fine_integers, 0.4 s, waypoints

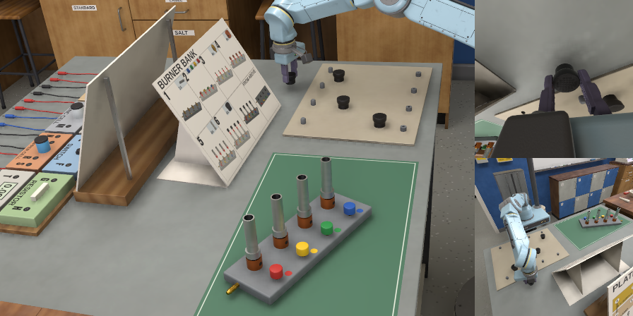R 737 -193 43, 0 0 -100, -34 -94 0, 34. Base. Camera 257 1522 860, 31 -80 -52, -95 -30 -11
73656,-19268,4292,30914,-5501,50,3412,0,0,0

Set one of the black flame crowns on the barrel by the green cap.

72664,-17655,10702,30915,-5542,4,2370,1,39,-1
